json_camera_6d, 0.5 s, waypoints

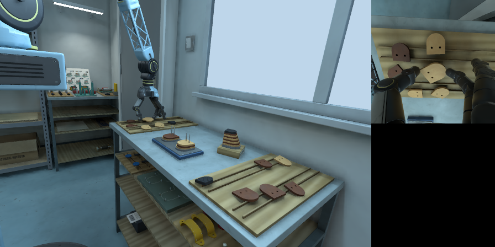R -218 -40 1110, -7 96 26, 81 -10 58, 63, tips 0 -44 175, 30 98 175, 0 42 178, -30 95 176. Base. Camera 307, 7 -96 -25
{"arm": {"position": [-0.218, -0.040, 1.110], "rotation": [-0.584, -0.250, 0.772, 0.809, -0.100, 0.580], "gripper": 0.063, "thumb": [0.000, -0.044, 0.175], "index": [0.030, 0.098, 0.175], "middle": [0.000, 0.042, 0.178], "ring": [-0.030, 0.095, 0.176]}, "base": [0.000, 0.000, 0.000]}

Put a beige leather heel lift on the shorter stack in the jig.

{"arm": {"position": [-0.184, -0.073, 1.043], "rotation": [-0.926, -0.134, 0.353, 0.375, -0.212, 0.902], "gripper": 0.048, "thumb": [0.000, -0.039, 0.175], "index": [0.030, 0.098, 0.175], "middle": [0.000, 0.033, 0.176], "ring": [-0.030, 0.095, 0.176]}, "base": [0.000, 0.000, 0.000]}
